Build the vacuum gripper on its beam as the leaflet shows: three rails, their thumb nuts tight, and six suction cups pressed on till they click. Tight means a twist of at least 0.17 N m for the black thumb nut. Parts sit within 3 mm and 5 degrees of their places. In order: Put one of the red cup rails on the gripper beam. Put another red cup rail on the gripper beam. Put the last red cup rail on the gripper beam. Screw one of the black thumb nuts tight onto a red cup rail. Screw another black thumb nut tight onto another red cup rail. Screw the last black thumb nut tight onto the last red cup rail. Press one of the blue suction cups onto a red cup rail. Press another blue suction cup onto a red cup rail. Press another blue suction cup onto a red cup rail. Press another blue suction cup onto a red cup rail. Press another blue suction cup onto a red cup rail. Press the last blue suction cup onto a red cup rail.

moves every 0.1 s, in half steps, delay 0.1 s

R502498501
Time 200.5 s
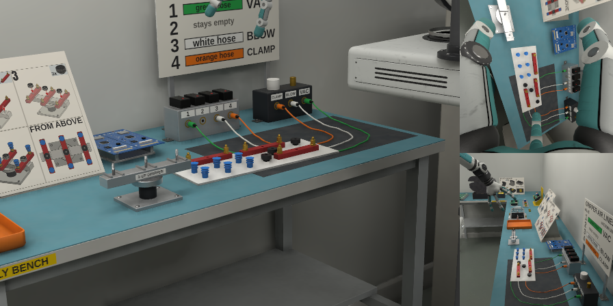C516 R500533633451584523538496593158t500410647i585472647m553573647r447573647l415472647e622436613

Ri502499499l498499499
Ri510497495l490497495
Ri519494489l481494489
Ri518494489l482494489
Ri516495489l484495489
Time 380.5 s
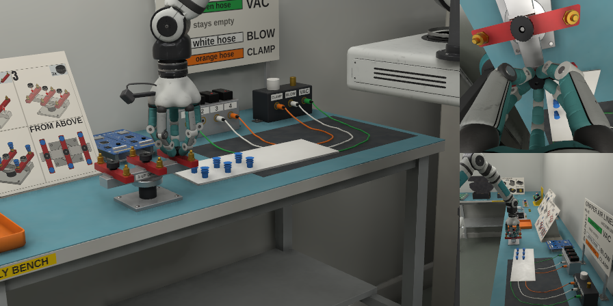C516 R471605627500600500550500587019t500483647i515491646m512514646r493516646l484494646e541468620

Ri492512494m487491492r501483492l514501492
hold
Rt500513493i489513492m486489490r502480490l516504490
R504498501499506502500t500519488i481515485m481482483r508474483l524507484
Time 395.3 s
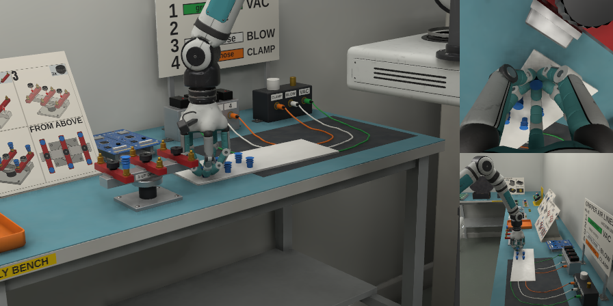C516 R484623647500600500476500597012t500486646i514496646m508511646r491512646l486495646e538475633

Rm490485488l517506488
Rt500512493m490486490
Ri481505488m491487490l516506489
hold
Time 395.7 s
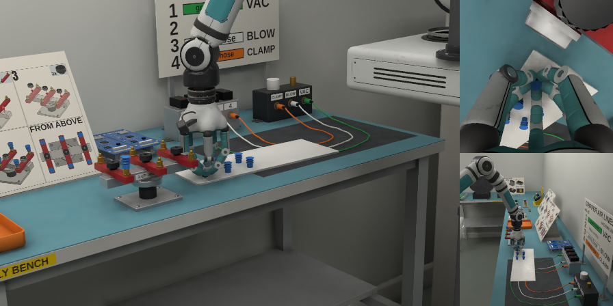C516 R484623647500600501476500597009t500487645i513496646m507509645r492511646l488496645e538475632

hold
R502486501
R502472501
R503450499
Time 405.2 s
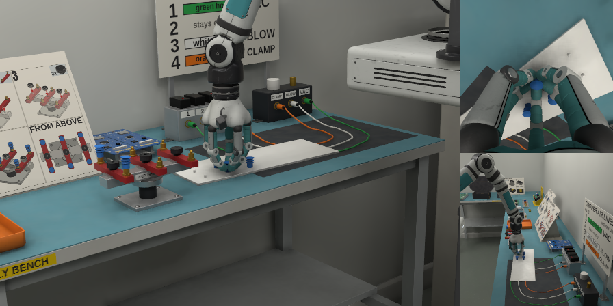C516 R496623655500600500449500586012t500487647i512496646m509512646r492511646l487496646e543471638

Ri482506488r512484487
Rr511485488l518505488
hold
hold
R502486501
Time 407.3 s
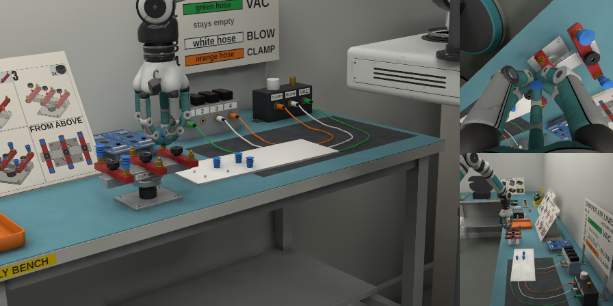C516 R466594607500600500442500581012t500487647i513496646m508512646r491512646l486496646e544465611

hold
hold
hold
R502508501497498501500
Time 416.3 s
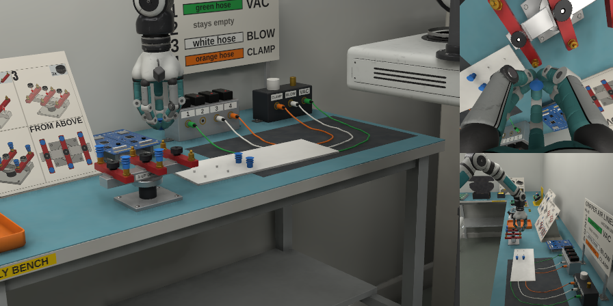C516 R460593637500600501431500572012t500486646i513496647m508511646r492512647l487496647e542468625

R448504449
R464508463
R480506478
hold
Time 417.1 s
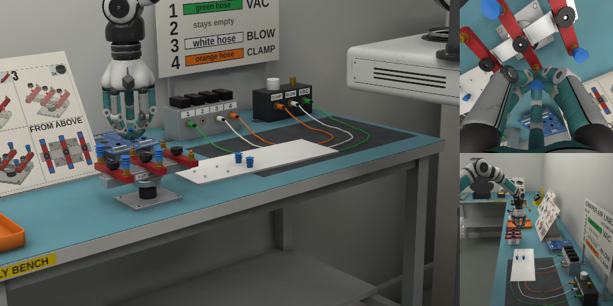C516 R448595626500600500430500571012t500486646i513496647m508511646r492512647l487496647e534477620

R504520501
R504514501
R503512499
R503510499
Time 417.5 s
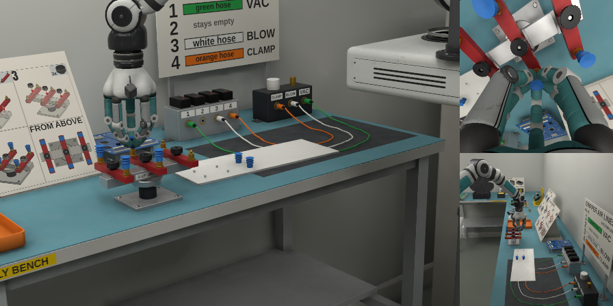C516 R448599626499600499429500571012t500486646i513496647m508511646r492512647l487496647e534479620

R504512501
R504516501
R504516501
hold
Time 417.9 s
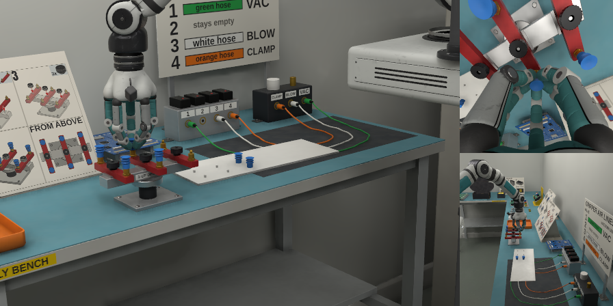C516 R448601626498600499429499571012t500486646i513496647m508511646r492512647l487496646e533480620

Ri478507485m487483486r513482486l520506486
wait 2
R504508500
R504502500
R504498501
R504492501
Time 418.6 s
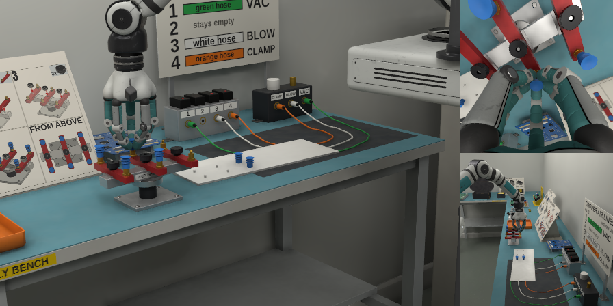C516 R448601626498600499429499571012t500486646i513496647m508511646r492511647l487496646e533480620

hold
hold
Rt500508496i488503494m493491494r507491494l511504494
R504496500t500501500i499500500m499500500r500499500l501500500
Rt500499500i501500500m500501500r500501500l499500500
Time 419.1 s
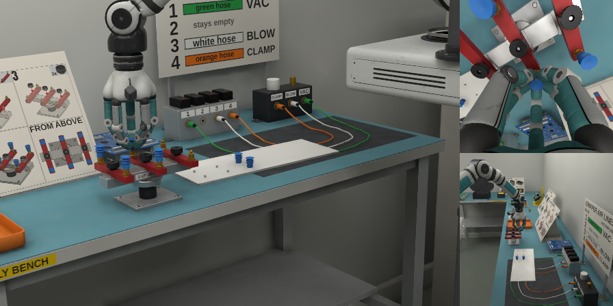C516 R448600626499600499429500571012t500486647i514496647m508511646r492512647l487496646e533479620

Rm500500499r500500499
Rt500499499i500500499m500500499r500500499l500500499
R502496501i500500499m500500499l499500499
R504484501t500495499i504498499m502503499r497504499l495498499
R504472500t500494500i507497499m504505500r496505500l493497500
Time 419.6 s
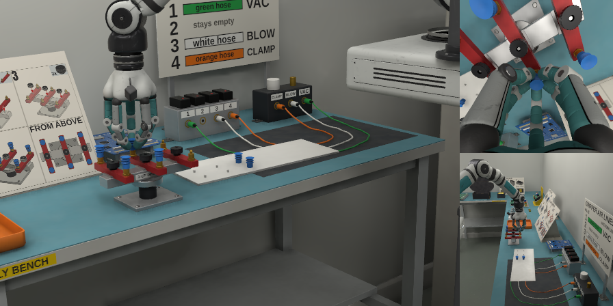C516 R448600626498600499429499571017t500484647i516496647m510513647r490513647l485495646e533479620

R508466503m503504500r497504500l495498501
R514466507i503499500
R532474518
R552482532500502500500i499500500
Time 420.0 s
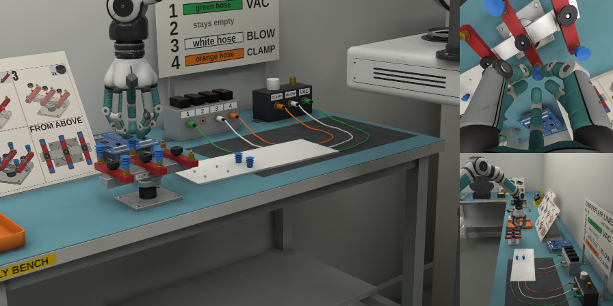C516 R450594627498600499429499571027t500478647i522493646m513517646r487518647l479493646e536475620

R574490547
R590496557501502498500
R599502562501504498500
R602506563501504498500
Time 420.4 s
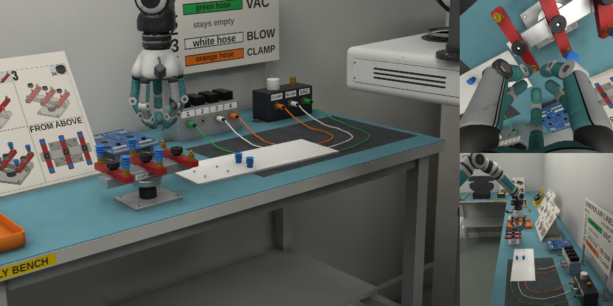C516 R464592636498600499430499572028t500478647i521493646m513518646r487518647l479493647e544465624

R602512563501504498500
R601520563501504498500
R599528562501504498500
R595536561
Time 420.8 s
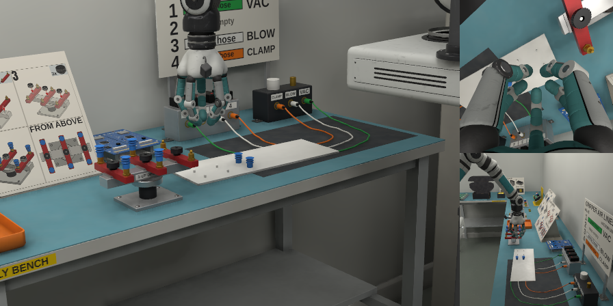C516 R487595651499600499432500574028t500478647i521493646m513518646r487518647l479493647e554457631

R583542552502504501500
R568546542
R547540528
R528530517
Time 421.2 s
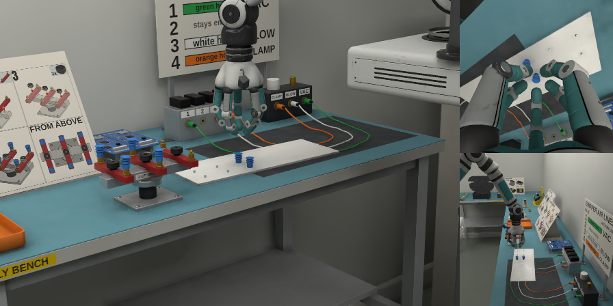C516 R505605662499600500434499575028t500478647i521493646m513518646r487518647l479493647e557457638

R515516506501500498500
hold
R502498501
hold
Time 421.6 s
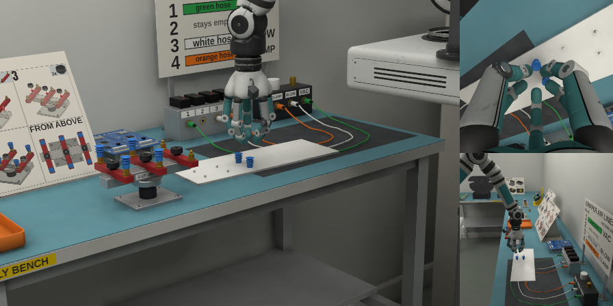C516 R508609664500600500434500575028t500478647i521493646m513518646r487518647l479493647e556459641

hold
hold
R503518497
R503538497
R503546499
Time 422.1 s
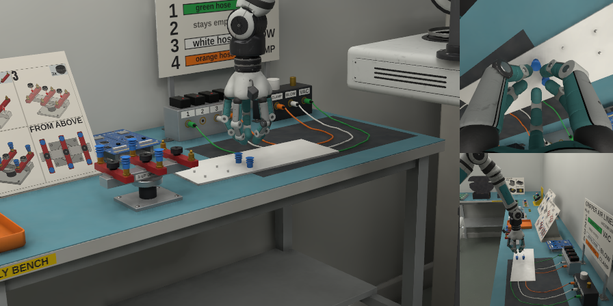C516 R508610664500600500434500575028t500478647i521493646m513518646r487518647l479493647e555460641

R503546499
R503538499
R503526499
R504512500
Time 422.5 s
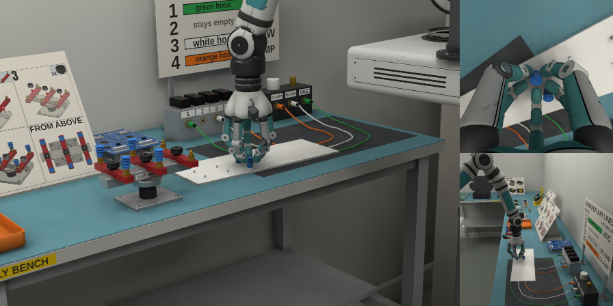C516 R508621664500600500434500575028t500478647i521493646m513518646r487518647l479493647e549467644

R504502500
hold
hold
Rt500503500i497501500m498498500r502497500l503502500
Rt500505500i496501500m497497500r503496500l505502500
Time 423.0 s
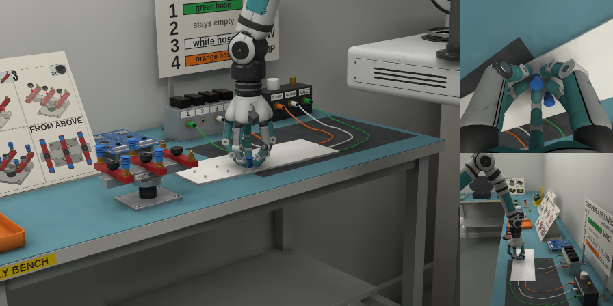C516 R508623664500600500434500575028t500478647i521493646m513518646r487518647l479493647e548468644

Rt500505500i496501500m497497500r503496500l505502500
Rt500505500i496501500m497496500r503496500l505502500
Rt500505500i496501500m498496500r503496500l505502500
Rt500505500i495502500m498496500r503495500l506502500
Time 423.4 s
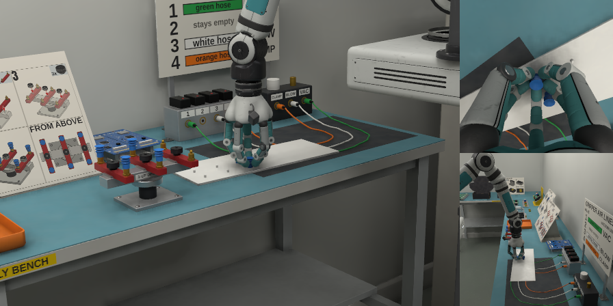C516 R508623664500600500434500575019t500483647i517494646m511515646r490514647l483495647e548468644

Rt500500499i495502500m499498500r500499499l504501499
Rt500504497i495502497m497496497r504494496l506502496
Rt500510494i488504492m492489492r509488491l514504491
Rt500514493i483505488m489485489r512483488l518506488
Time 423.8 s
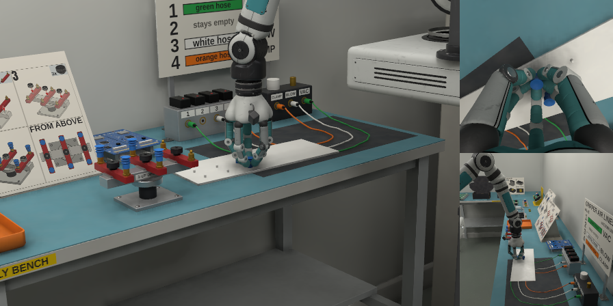C516 R508623664500600500434500575015t500485647i515495648m509513647r491513647l486496647e548468644

Rt500511495i486504491m491489492r510487491l514505491
Rt500510495m492490493
Rl513504492
hold
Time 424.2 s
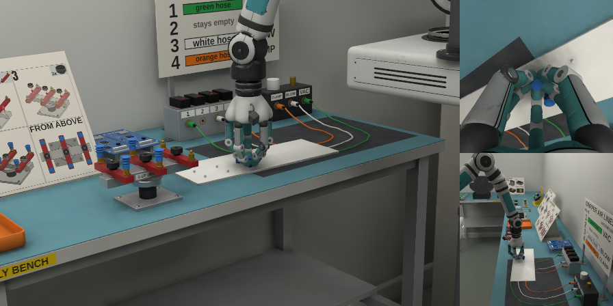C516 R508623664500600500434500575010t500487646i513496646m507510645r492512646l488496646e548468644

hold
R502484501
R502466501
R500440496t500510494i485503491r509485490l513505492
R496418488t500509495i486503492r509486491
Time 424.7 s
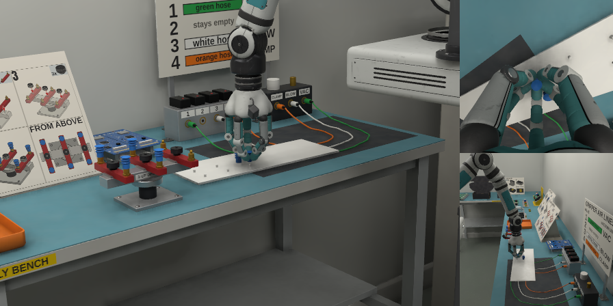C516 R508618664500600500434500575010t500487646i514496646m507510645r492512647l488496646e550466644

R481412465500498500500
R465416438500496500500t500511494i484504490m492489492r510485489l515505491
R450432416500494500500t500513493i482504489m490487490r511483488l517506489
R440450401500494500500t500514492i480505487m489485488r513481486l519506487
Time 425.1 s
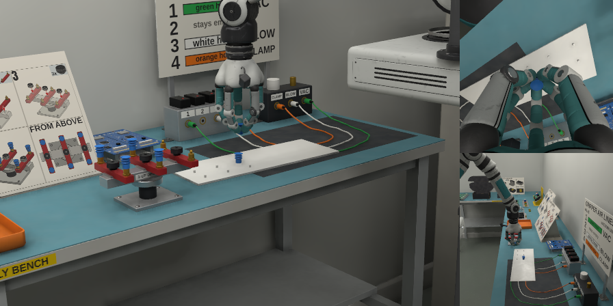C516 R502599654499600501433499574011t500487646i514496646m508511646r492512647l487496646e558455634

R435466393498494499500t500514491
R436480391498494499500r513482486l519507487
R440494397498494499500
R447502408
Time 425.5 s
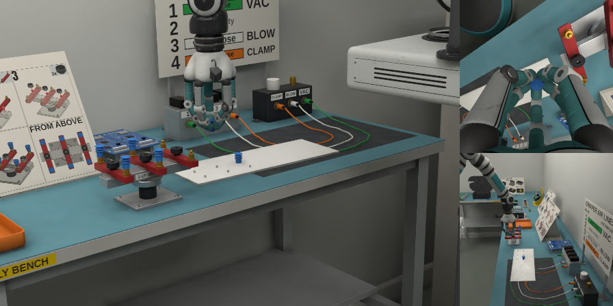C516 R487593630500600501429499571012t500486646i514496646m509511646r492511647l487496646e556454622

R461506432499498502500
R476508455
R491504479t500512493i483504489m490487490r511484488l516506489
R500500496t500510495i486503492m491489493r509487491l513505492
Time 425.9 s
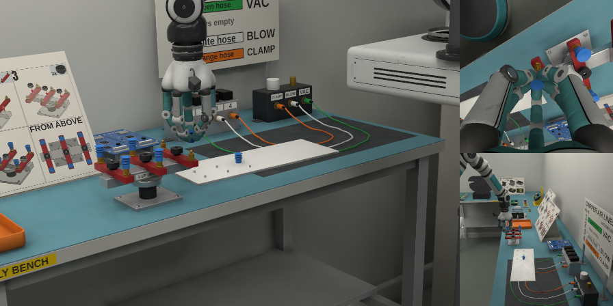C516 R479595617500600501428499570012t500486646i514496646m509512646r492511647l487496646e550458615

hold
Ri485503491m491489492
R504500500
R504510501497498503500
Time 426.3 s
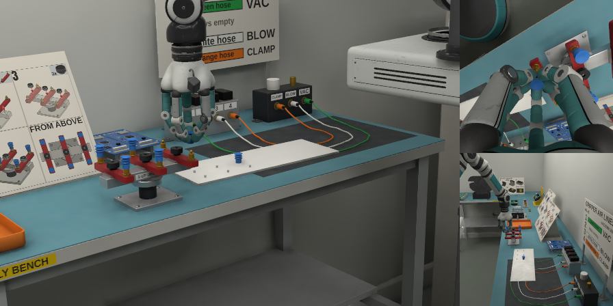C516 R479595617500600500428499570012t500486647i514495646m509512646r492511647l487496647e550459615

R503518503495498502500
R503518503
R503514499
R503512497
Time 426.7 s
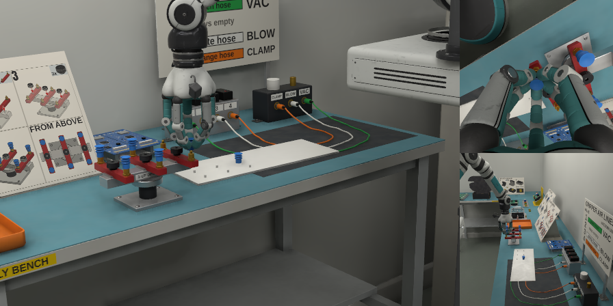C516 R479599617499600498428500569012t500486647i514495646m509512646r492511647l487496647e548460616

R504512500
R504512501
R504516501t500512493i483504490m490488491r510486490l516506490
R502518501t500514492i482505488m489486489r511484488l518506488
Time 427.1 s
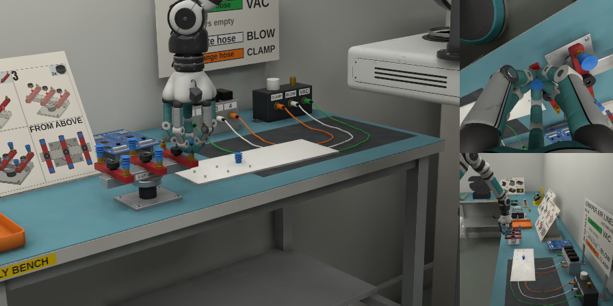C516 R479601617498600498428500569012t500486646i514495646m509511646r492511646l487496646e547461616

R503514499500500500500t500515491i481507487m488484487r513482486l520507486
hold
Rm488484488
Ri481506488
R502508501
R502502501
R502498501
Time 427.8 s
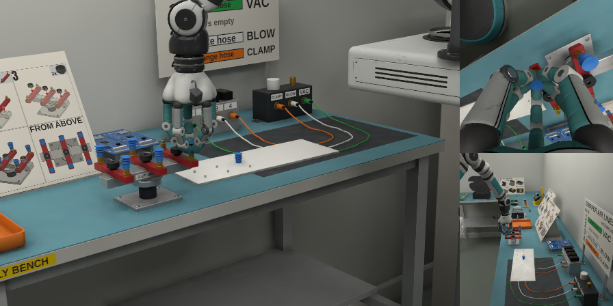C516 R479601617498600498428500569011t500486646i514496646m509511646r492511646l487496646e547461616

R502494501
R502492501
hold
hold
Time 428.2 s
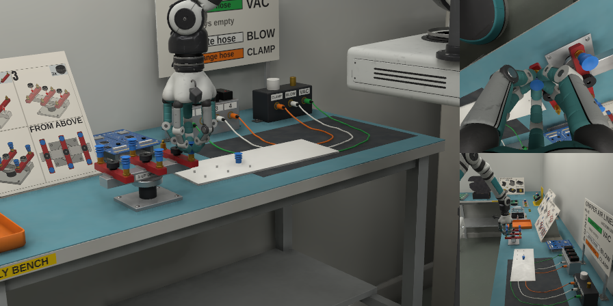C516 R479601617499600498428500569012t500486646i514496646m509512646r492511646l487496646e547461616

R502494501t500507496i490503494m494491494r507491494l510503494
R502496501t500501500i499500500m500499500r500499500l501500500
R503498499t500499500i501500500m500501500r500501500l499500500
Rm500501500r500501500
Rt500500499i500500499m500501499r500500499l500500499
R502496501t500499499i501500499m501501499r500500499l500500499
R504484501t500495499i505499499m503504499r497504499l496499499
R504470501t500494499i506498500m503505500r496506499l493498499
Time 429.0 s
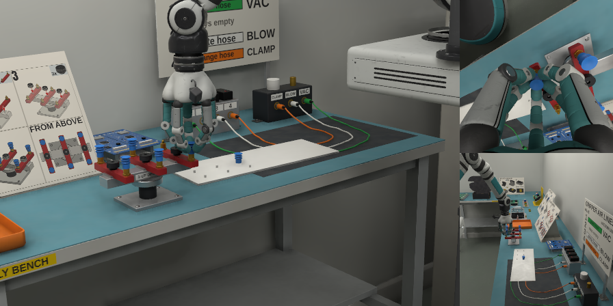C516 R479600617498600498428500569017t500484646i516495646m510513646r490513647l485495646e547461616

R507466505t500495500i504498501m502503501r497505500l494498500
R510470512t500498501r498502501l497499501
R517478536
R527486561500498500500
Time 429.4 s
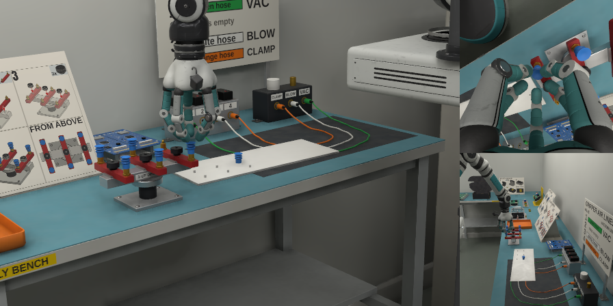C516 R479594618498600498428500569028t500478646i521493646m513517646r487518646l479493646e551457616

R537494586
R544500601501496498500
R546508611503496499500
R546516611503496499500
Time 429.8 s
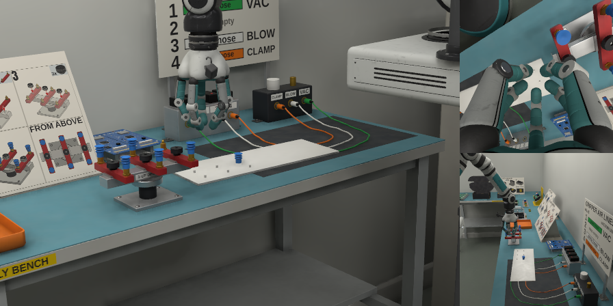C516 R487593636499600498426501568028t500478647i521493647m513517646r487518647l479493646e555455624

R547526609503496499500
R546536606503496499500
R540544594503496499500
R534548576502496501500
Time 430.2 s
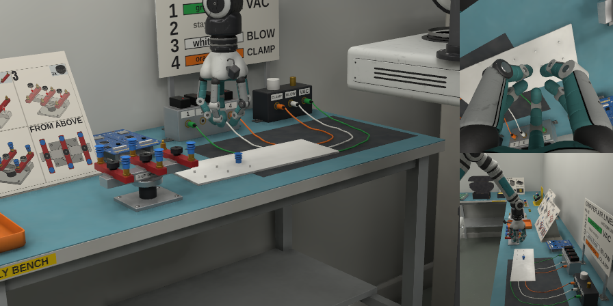C516 R497599661499600499424500565028t500478647i521493647m513517646r487518647l479493646e556457636

R524544551
R515534529
R507518511
hold
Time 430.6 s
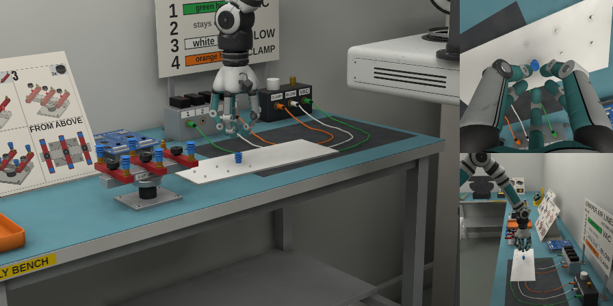C516 R502609673499600499423500564028t500478647i521493647m513517646r487518647l479493646e554462645

hold
hold
R504518500501500498500
R504536500
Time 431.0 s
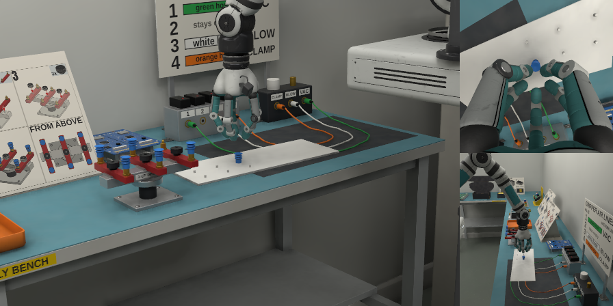C516 R502609673499600499423500564028t500478647i521493647m513517646r487518647l479493647e553463645

R504546500
R504546501
R504536501
R504524500
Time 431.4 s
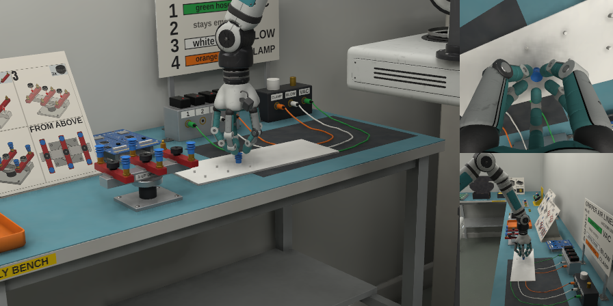C516 R502619673500600500423501564028t500478647i521493647m513517646r487518647l479493647e549469648

R503512499
R503502499
hold
hold
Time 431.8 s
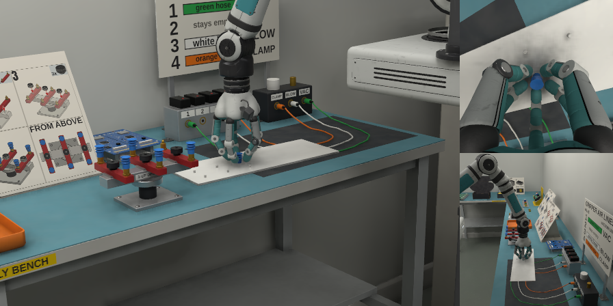C516 R502623673500600500423500564028t500478647i521493647m513517646r487518647l479493647e547472649

Rt500502500i498501500m499499500r502498500l501500500
Rt500505500i495502500m497496500r503496500l505501500
Rt500505500r504496500
Rt500505500i495502500m497496500r504495500l505502500
Rt500505500i495502500m497496500r504495500l505502500
